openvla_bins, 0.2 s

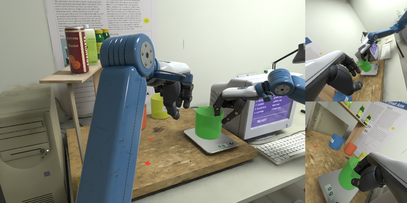R 315 80 966, -25 84 48, -77 -47 43, 0, tips 21 57 176, 34 78 178, 9 78 177, -15 61 79, -31 59 72. L 78 19 628, 20 74 64, -44 65 -61, 27, tips 21 -42 176, 34 -91 178, 8 -91 178, -14 -57 93, -31 -55 84. Camera 542, -1 -94 -35

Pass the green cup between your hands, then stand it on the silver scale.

128 131 129 128 128 128 1 128 128 128 128 128 128 128 128 128 128 128 128 128 128 128 128 128 128 128 128 128 51 128 128 128 128 128 128 128 128 128 128 128 128 128 128 128
